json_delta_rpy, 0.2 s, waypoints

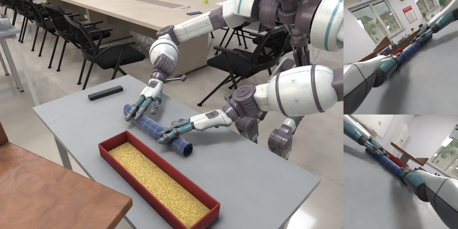R 792 -171 751, 35 15 -92, 86 34 38, 36, tips 73 128 91, 38 179 118, 6 190 126. L 784 70 752, 35 -14 -93, -86 35 -38, 36, tips 72 -128 92, 37 -178 118, 6 -189 126. Base. Camera 1303 580 1363, -54 -64 -55, -76 65 -2

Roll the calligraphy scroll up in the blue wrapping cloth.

{"right": {"position": {"x": 10.0, "y": -0.5, "z": -6.1}, "rotation": {"roll": -0.2, "pitch": 0.4, "yaw": -0.1}, "grip": 0.29, "thumb": {"thumb_x": 0.0, "thumb_y": 0.1, "thumb_z": -0.1}, "index": {"index_x": -0.9, "index_y": -3.9, "index_z": 4.2}, "middle": {"middle_x": 0.0, "middle_y": -0.6, "middle_z": 0.5}}, "left": {"position": {"x": 10.1, "y": 0.0, "z": -5.0}, "rotation": {"roll": 0.1, "pitch": 0.1, "yaw": 0.0}, "thumb": {"thumb_x": 0.1, "thumb_y": 0.1, "thumb_z": 0.0}, "index": {"index_x": 0.9, "index_y": 2.3, "index_z": 2.4}, "middle": {"middle_x": 0.0, "middle_y": -0.2, "middle_z": -0.2}}, "base": {"forward": 0.1, "left": 0.1, "turn_left": 0.0}}
